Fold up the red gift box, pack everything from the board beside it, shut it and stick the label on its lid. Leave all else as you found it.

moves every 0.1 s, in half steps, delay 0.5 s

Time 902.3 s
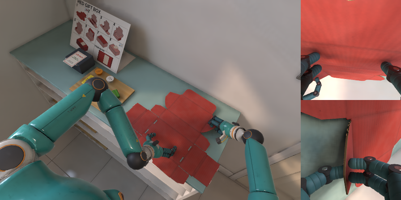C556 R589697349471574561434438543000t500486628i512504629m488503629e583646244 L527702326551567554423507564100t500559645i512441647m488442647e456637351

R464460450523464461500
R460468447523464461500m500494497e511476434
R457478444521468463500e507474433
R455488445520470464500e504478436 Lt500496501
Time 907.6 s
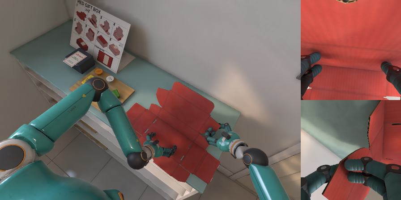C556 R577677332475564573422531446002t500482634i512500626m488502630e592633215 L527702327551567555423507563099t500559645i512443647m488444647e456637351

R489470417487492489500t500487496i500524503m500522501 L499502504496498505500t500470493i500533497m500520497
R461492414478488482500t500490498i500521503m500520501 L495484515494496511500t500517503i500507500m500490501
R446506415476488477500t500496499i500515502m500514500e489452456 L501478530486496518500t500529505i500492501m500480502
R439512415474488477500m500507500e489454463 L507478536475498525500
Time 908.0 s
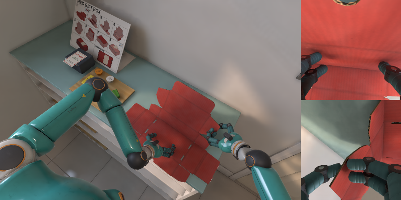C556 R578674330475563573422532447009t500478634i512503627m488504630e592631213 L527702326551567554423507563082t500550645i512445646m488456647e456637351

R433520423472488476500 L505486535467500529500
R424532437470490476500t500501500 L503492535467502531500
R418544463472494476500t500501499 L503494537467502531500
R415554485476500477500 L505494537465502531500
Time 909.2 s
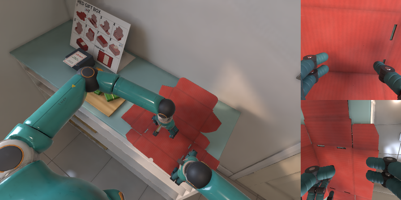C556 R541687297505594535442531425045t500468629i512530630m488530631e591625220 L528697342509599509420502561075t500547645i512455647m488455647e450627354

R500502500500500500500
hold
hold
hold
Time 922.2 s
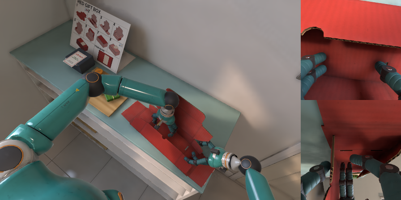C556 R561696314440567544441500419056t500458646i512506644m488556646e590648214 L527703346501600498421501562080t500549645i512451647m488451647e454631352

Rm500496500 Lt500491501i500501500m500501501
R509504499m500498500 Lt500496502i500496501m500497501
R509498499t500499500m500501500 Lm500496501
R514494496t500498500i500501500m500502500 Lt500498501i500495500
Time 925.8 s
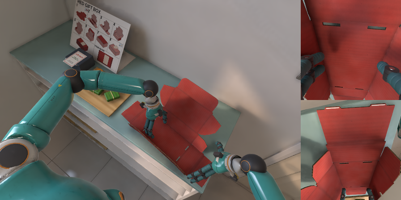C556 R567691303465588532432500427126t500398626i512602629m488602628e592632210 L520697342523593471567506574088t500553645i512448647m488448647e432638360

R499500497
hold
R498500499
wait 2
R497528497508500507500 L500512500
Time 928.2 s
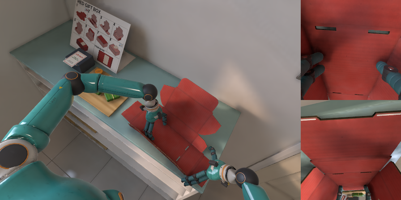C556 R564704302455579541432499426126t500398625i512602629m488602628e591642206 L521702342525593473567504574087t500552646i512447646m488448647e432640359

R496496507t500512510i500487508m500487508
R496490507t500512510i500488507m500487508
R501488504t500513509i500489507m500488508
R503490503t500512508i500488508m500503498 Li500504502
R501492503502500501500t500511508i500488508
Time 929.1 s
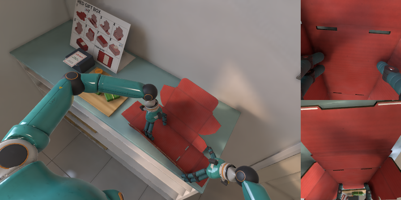C556 R563701303455579541432500426126t500411637i512589637m488589637e591641206 L521702342525593472567504574088t500553646i512448646m488448647e432640359

R500496506501500503500i500488500
R498496506t500505502i500496501m500496502
R498498508t500519508i500487503m500487507
R498500508502502501500t500533510i500478504m500478511
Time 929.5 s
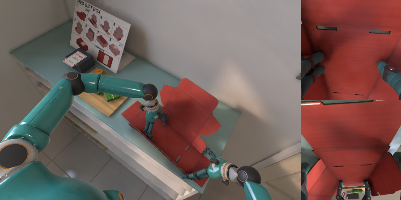C556 R563699303454578542432500426126t500422644i512575646m488594634e591640206 L521702342524593472567504574088t500553646i512448647m488448647e432640359

Rt500534508i500473503m500477510
Rt500529505i500475500m500479508
Rt500526501i500479496m500476508 Li500503501
Rt500526494i500478493m500469508
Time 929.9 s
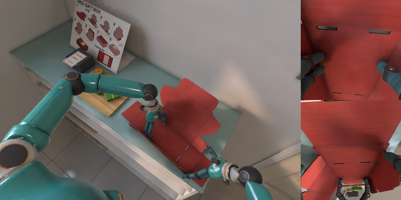C556 R563698303453577542433500426126t500416640i512563646m488593634e591639205 L520702342524593472567504574088t500553646i512448647m488448647e432640359

Rt500520492m500473504
Rt500510494i500492497m500483501 L497528501
Rt500470499i500535503m500507495
Rt500467501m500514494
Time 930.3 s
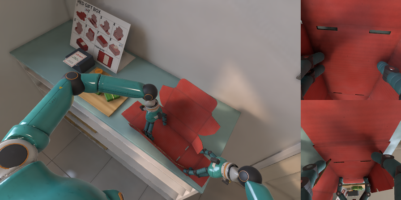C556 R562698304453577543433500426087t500451650i512539650m488571645e591640206 L520702342524593472567504574088t500553646i512448647m488448647e432640359

R503502503t500473500i500531501m500515494
Rm500510496
hold
Rm500502499
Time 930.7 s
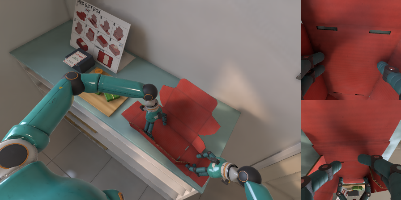C556 R562698304453577543432500426038t500476645i512518643m488544651e591640205 L520702342524593472567504574088t500553646i512448647m488448647e432640359

Rm500499500
Rm500498501
R501502503499500502500t500506500i500494500m500495502
R496500507503500505500t500511500i500487500m500494502 Lt500505500
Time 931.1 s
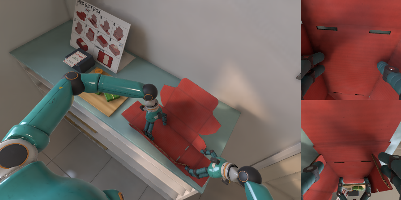C556 R563698304453577544432500426096t500444646i512554647m488560645e591640205 L520702342524593472567504574088t500553646i512448647m488448647e432640359

R490498511504500506500i500487500 Lt500505500
R484496518504500506500i500494500m500496501 Lt500505500
R480494523t500503500i500497500 Lt500505499
R476494528503500503500t500503500i500498500m500498501
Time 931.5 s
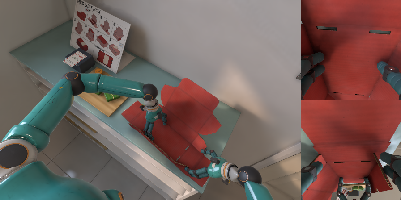C556 R563698304453577544432500427098t500443646i512556646m488562644e591640205 L520702342524593472567504574088t500553646i512448647m488448647e432640359

R470496532503500503500t500499500i500494500m500492501
R465500535t500505500i500490499m500487501 Li500502501
R464504534t500508499i500490499m500485500
R468506534t500511499i500492499m500486500e498506531
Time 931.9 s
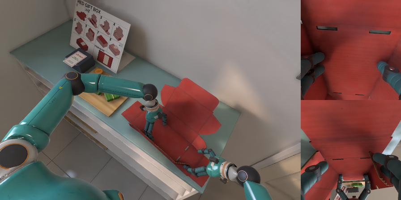C556 R560697306450574545432500426080t500454646i512544646m488557646e591641206 L520702342524593472567504574088t500553646i512448647m488448647e432640359

R474508527t500498500i500507501m500496500e499502529
R486506517 Lt500504501
hold
Rm500502500
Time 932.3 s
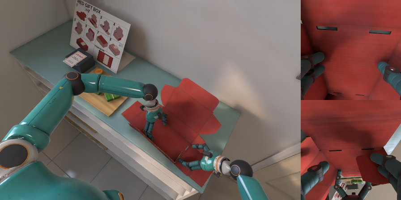C556 R555696311449572546433500426076t500455646i512540646m488554646e591643211 L520702342524593472568505574088t500553645i512448647m488448647e432640359

Rm500502500
Rm500502500
Rm500502500
R508502494
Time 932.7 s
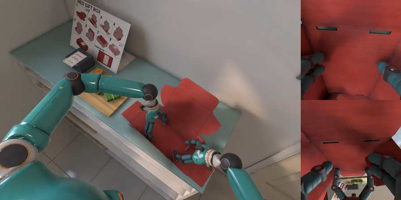C556 R548697317449572547433500426063t500459645i512538646m488540646e591645217 L521702342524593472568505574088t500553645i512448646m488448647e432641359

R521498482m500502500 Lt500505500
R537498470
R551500460498500499500
R559506454497500497500
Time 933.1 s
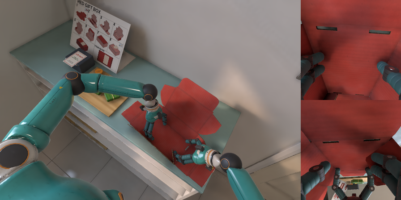C556 R548697317449572547432500426068t500457646i512542647m488541646e591644217 L521702342524593472567504574088t500553646i512448646m488448647e432640359

R561512455497500497500m500500501e501482458
R562516465497500497500m500499500
R566520484495500496500
R561518514
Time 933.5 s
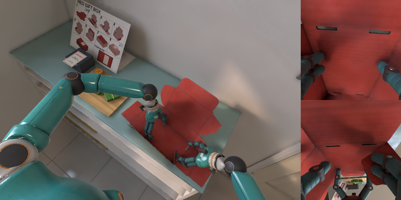C556 R551696314449572547432500426068t500457646i512542647m488542646e591643213 L521702342525593472567504574088t500553646i512448646m488448647e432640359

R550516541497500497500
R534512545497500497500
R515506526
hold
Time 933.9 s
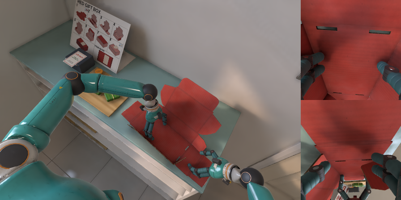C556 R565698304451574545432500426069t500457646i512542647m488543647e591640204 L521702342524593472567504574088t500553646i512448646m488448647e432640359

hold
hold
hold
R494502513
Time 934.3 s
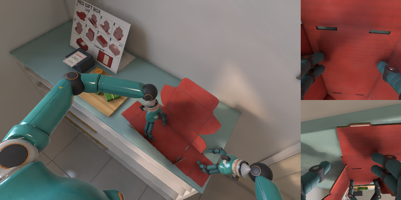C556 R576701309452576543432500426068t500457646i512542647m488542647e591644211 L521702342524593472567504574088t500553646i512448646m488448647e432640359

R484500524
R477500524e500496519
R477502518
R477500501 Lt500504499
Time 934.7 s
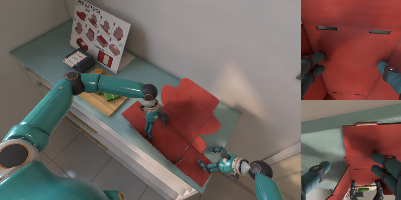C556 R576701310453577543432500426068t500457646i512542647m488542646e591644212 L521702342524593472567504574088t500553646i512448646m488448647e432640359

R473498487
R471494480501500503500
R471494480 Lt500504500
R471492484503500503500
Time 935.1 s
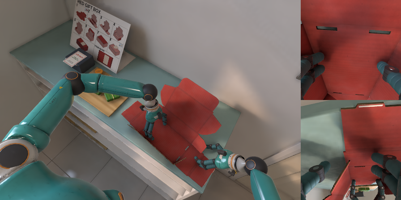C556 R573701313453577543432500426068t500457646i512542647m488542646e591644215 L521702342524593472567504574088t500553646i512448646m488448647e432640359

R471490491503500503500
R469492498503500505500t500501500
R468490507503500505500
R468492515503498505500t500502500 Lt500503501
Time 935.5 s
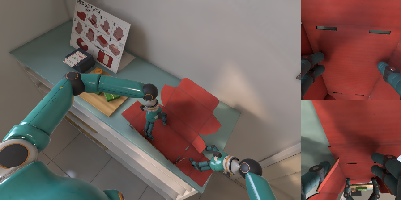C556 R566700310452576544432500427068t500457646i512542647m488542646e591643212 L521702342524593472568505574088t500553645i512448646m488448647e432641359

R469496524503498503500
R469498530e500502525
R469500530
R472504529 Li500503502
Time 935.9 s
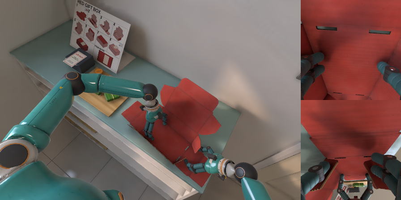C556 R560698309451574546432500427069t500456646i512542647m488542646e591642208 L521702342524593472568505574088t500553645i512448646m488448647e432640359

R477506524
R487504515m500501500
hold
hold
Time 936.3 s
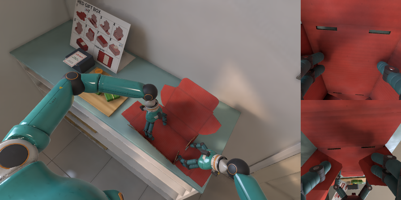C556 R553696312449572547432500426067t500457646i512542647m488542646e591643212 L521702342524593472567504574088t500553645i512448646m488448647e432640359

Rt500499500
R503502503 Li500504501
R509502497m500501501
R518504489499500502500
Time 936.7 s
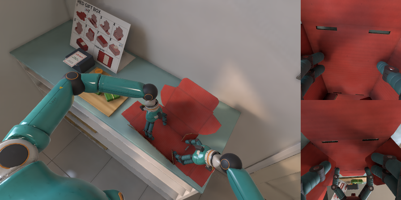C556 R548696317449572547432500426067t500458646i512542647m488542646e591644217 L521702342524593472567504574088t500553646i512448647m488448647e432640359

R531504475503500505500
R543504464508500509500m500501500
R550508457510500509500 L497528501499500502500
R547510461510500509500e496502448 Li500504500
R528508478m500500499
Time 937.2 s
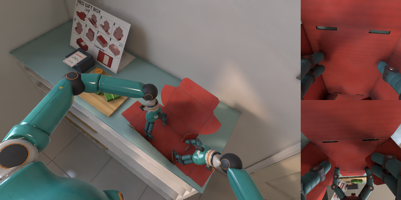C556 R548696317449572547433500426067t500458646i512542647m488542647e591644216 L521702342524593472568504574088t500553646i512448647m488448647e432640359

R512504496501500503500
Li500504501
R501502503
hold
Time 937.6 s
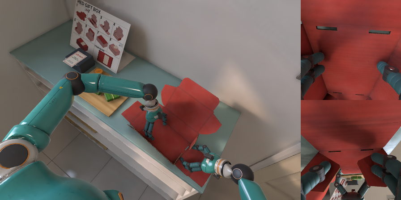C556 R557697309446567550432500426068t500457646i512542647m488543647e591645206 L521702342524593472567504574088t500553646i512448647m488448647e432641359

hold
R505508504501500503500t500492500i500509500m500508500
R509514505t500483500i500517500m500516500
R505516504501500503500t500476500i500523500m500523500
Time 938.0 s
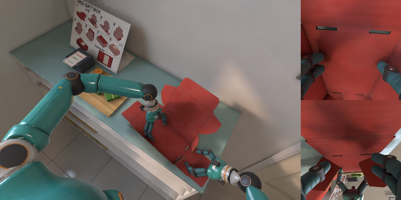C556 R560698306444565552432500426068t500457646i512542647m488542646e590645203 L521702342525593472567504574088t500553646i512448646m488448647e432640359

R501512504t500477500i500526499m500526499
R498512506t500474494i500526494m500527494 Li500505502
R495514509t500473487i500527487m500527488
R492512510t500473482i500528483m500528483
R489510513t500480485
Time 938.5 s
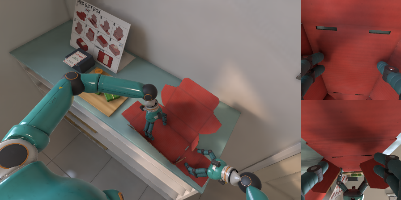C556 R561699306443564552433500426083t500450646i512549647m488549647e590647203 L521702342525593472567504574088t500553646i512448646m488448647e432640359

R486508517t500488490i500512492 Lt500504500
R483508520t500496496
R478506522t500499498
R477504524
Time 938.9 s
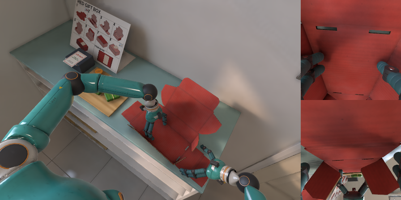C556 R560701307443563552433500426126t500422643i512577644m488578644e590649204 L521702342525593472567504574088t500553646i512448646m488448647e432640359

R477502524e501500523
R481502521
R489502513
hold
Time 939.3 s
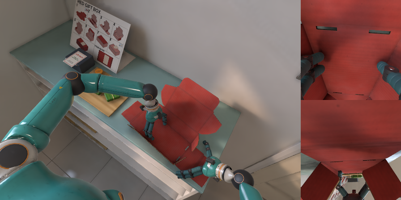C556 R557702309443563552433500426126t500398627i512601629m488601630e589650207 L521702342524593472567504574088t500553646i512448647m488448647e432640359

hold
hold
R501500504t500508508i500491506m500490506 L497522501t500493500i500509500m500508500
R501498504t500512510i500487508m500487508 L499518504t500489500i500512500m500511500
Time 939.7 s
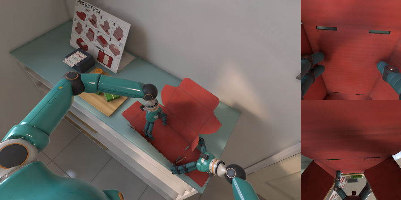C556 R552703314443563552433500426126t500398626i512602629m488601630e589651211 L521702342524593472567504574088t500553646i512448647m488448647e432640359

R501496503t500512510i500488508m500487509 L499516504m500511500
R502494501t500513510i500489507m500503499 Lt500489500i500513500m500512500
R499494502t500511508i500489507 Lt500490500i500513500m500512500
R497494503t500501500i500486508m500505496 Lt500491500i500513500m500510499
Rt500507503i500496502m500499500 Lt500491500i500513500
R495498503t500519508i500490504m500489507 Lt500488500i500513501m500503500
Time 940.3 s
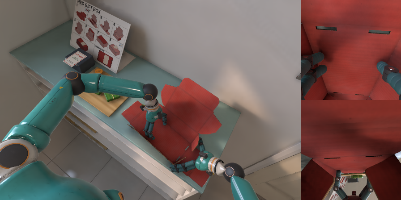C556 R551703315443563552433500426126t500402629i512598632m488597632e589651212 L521702342524593472567504574085t500553645i512448647m488451647e432640359

R494498504t500533511i500480506m500481511 Lt500488500i500513500
R492498506t500534510i500475507m500479511 Lt500490500
R489498507t500531507i500469508m500479508 Lt500495500i500512500
R489498507t500530506i500464509m500478507 Lt500499500i500501501m500501500
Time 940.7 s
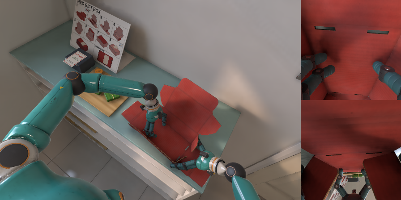C556 R551701315443563553432500427126t500414639i512582642m488597633e590650211 L521702342524593472567505574067t500545645i512454646m488467647e432640359

Lt500487497i500511499m500510498
Rt500532505 Lt500475492i500521497m500519495
Rt500530505i500473507m500484505 Lt500471488i500527494m500522492
Rt500521505i500481506m500491503 Lt500486495i500522496m500511497
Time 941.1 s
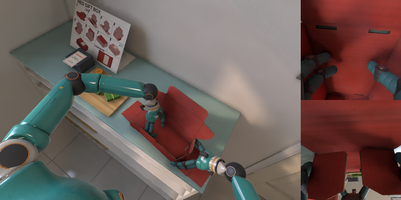C556 R551700315443563553432500427126t500431646i512577644m488582641e590650211 L521702342524593472567505574053t500535645i512459646m488470647e432640359

Rt500512503i500487504m500497501 Lt500520507i500498503m500484504
Rt500505501i500491503m500501499 Li500489505m500480506
Rt500502501i500493503m500503499 Lt500521506i500486506
Rt500501501i500495502m500504499 Lt500511502i500485505
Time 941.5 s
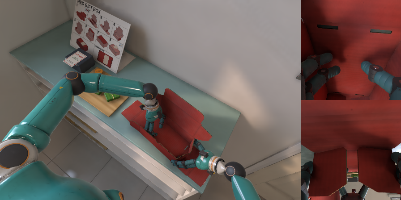C556 R551700315443564552433500426126t500431647i512573646m488577643e590650212 L520702342523593471568506573031t500520643i512465646m488478645e432640359

Rt500501501i500492503m500502499 Lt500511502i500483505
Rt500508503i500489504m500497501 Lt500509501i500482505
Rt500516504i500483505m500491503 Lt500508501i500481505
Rt500520505i500480505m500489504 Li500480505
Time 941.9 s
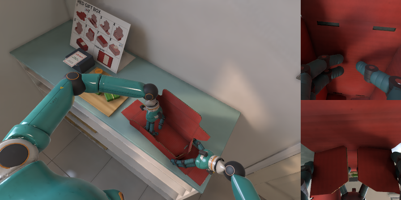C556 R551700316443564552432500426126t500430647i512574646m488578643e590650212 L521703343523593472568506574025t500521643i512479643m488477645e433641359

Rt500522505i500477506m500488505 Lt500505501i500479504
Rt500517504i500483505m500491504 L496508499i500478504
Rt500509503i500488504m500496502 L496494501i500477504
Rt500505502i500492503m500498501 L497474503t500502500i500479503
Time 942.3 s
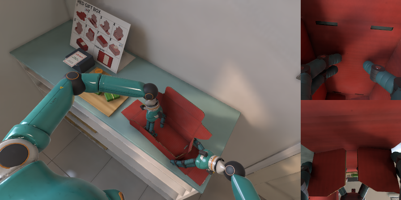C556 R550700316443563552432500426126t500427646i512574646m488581642e590650212 L521702343524593472568505574038t500529645i512477645m488471646e432640359

Ri500490503m500497501 L499450504t500501500
R505502497t500510503i500488503m500491503 L494434504i500496499e490462505
R515504494500498500500t500513503i500489503m500487505 L489428507499498497500t500499500i500502499e485458506
R521504492500494500500t500514503m500485505 L474444521499496496500i500505498
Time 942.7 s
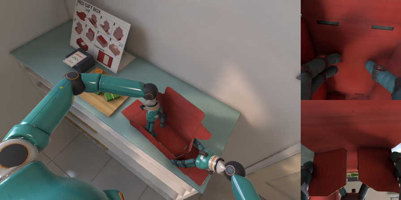C556 R551700316443563552433500426126t500429647i512573647m488578643e590650212 L520702342524593472567505574044t500533646i512473646m488471646e432640359

R521502492500494500500t500515503i500489503m500482507 L453470535499494491500t500498499i500506498
R519502494499494502500t500513502i500492502m500483506 L441500544497494489500t500498499i500510498
R521500494500494500500t500511502i500496501 L440516548497494489500t500498499i500509499
R514500496500496500500t500508501i500499500m500495502 L443530546496496492500i500507499
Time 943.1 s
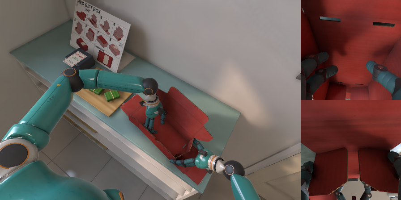C556 R550700316443563552433500426126t500429647i512568648m488579642e590650212 L520693343524593472567505574054t500535646i512455649m488471646e431635360

R507500498t500483496i500515496m500509499 L443540545496498494500t500499500i500504500e438514497
L460532533496500494500e459508497
L480516515499500497500
Rt500494498i500504498m500502499
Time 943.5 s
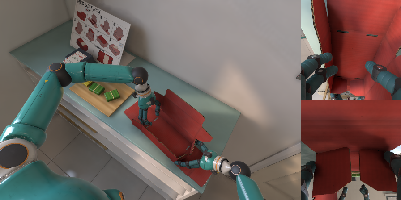C556 R554700315441563550436500423121t500433648i512563650m488577644e589651212 L513685349529592472565502576050t500533646i512461647m488471646e419632362

hold
hold
hold
hold
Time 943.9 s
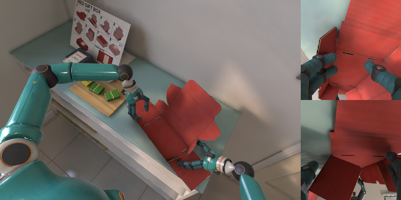C556 R557700314439563548438500422124t500431647i512570648m488572647e590651212 L500692359536588470563500577044t500531645i512469647m488471646e406635361

R498502499
hold
hold
hold
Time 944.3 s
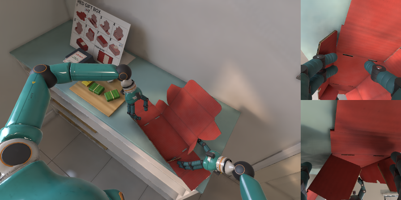C556 R557700314439563549437500422126t500425645i512574647m488574647e590651212 L499692359536589471563500577044t500531645i512470647m488471646e405635361

Lt500505501i500495501m500494501
Lt500525502i500475502m500475502
Lt500550495i500450495m500450495
Lt500559483i500441485m500444487
Lt500545480i500452480m500451480
Lt500526484i500472484
Lt500509493i500487490
Li500495496
